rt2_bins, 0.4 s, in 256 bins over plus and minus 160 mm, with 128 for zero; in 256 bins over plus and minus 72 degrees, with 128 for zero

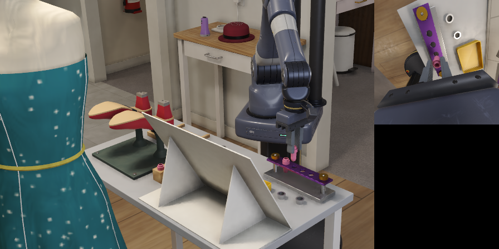R 516 190 923, 0 0 -100, 86 -50 0, 21. Camera 2017 480 1663, -85 -35 -40, -36 93 -6

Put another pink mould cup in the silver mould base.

0 128 130 120 128 128 128 218
